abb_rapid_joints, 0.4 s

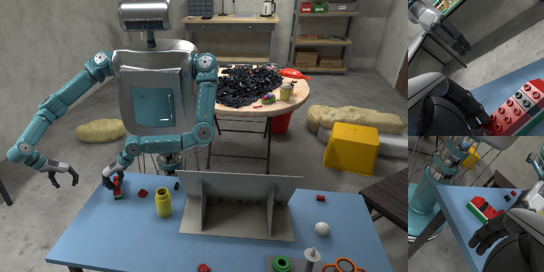R joints 55 42 -54 62 97 -92 -107, 457 -302 84, 0 0 -100, -46 89 0, 47, tips 15 16 124, 24 78 125, 7 78 125. L joints 46 8 -70 87 38 -57 5, 413 -99 61, 0 0 -100, -44 90 0, 4, tips 15 -36 124, 24 -56 125, 6 -55 124. Torso joints 339. Base. Camera 1246 475 859, -84 -18 -52, -19 98 -3
T_ROB_R: MoveAbsJ [54.8,42.0,-54.3,62.0,97.5,-91.7,-107.0], vmax, fine, tool0;
T_ROB_R: g_MoveTo 47.4;
T_ROB_R: Set_thumb [15.2,15.5,124.1];
T_ROB_R: Set_index [23.9,77.9,125.1];
T_ROB_R: Set_middle [6.9,77.9,125.4];
T_ROB_L: MoveAbsJ [46.4,7.6,-70.4,86.6,37.7,-57.5,4.7], vmax, fine, tool0;
T_ROB_L: g_MoveTo 4.3;
T_ROB_L: Set_thumb [15.0,-35.8,123.8];
T_ROB_L: Set_index [23.9,-55.5,125.1];
T_ROB_L: Set_middle [6.4,-54.7,123.8];
Set_torso [339.1];
Set_base [0.0,0.0,0.0];

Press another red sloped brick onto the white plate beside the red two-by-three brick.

T_ROB_R: MoveAbsJ [55.0,41.9,-54.3,61.7,97.5,-91.9,-107.1], vmax, fine, tool0;
T_ROB_R: g_MoveTo 47.3;
T_ROB_R: Set_thumb [15.1,15.6,124.1];
T_ROB_R: Set_middle [6.9,77.8,125.4];
T_ROB_L: MoveAbsJ [46.0,7.6,-70.6,85.9,37.6,-56.9,4.3], vmax, fine, tool0;
T_ROB_L: g_MoveTo 0.0;
T_ROB_L: Set_thumb [16.0,-45.8,120.8];
T_ROB_L: Set_index [23.0,-51.8,123.6];
T_ROB_L: Set_middle [6.4,-52.9,122.8];
Set_torso [338.3];
Set_base [0.0,-0.1,0.0];
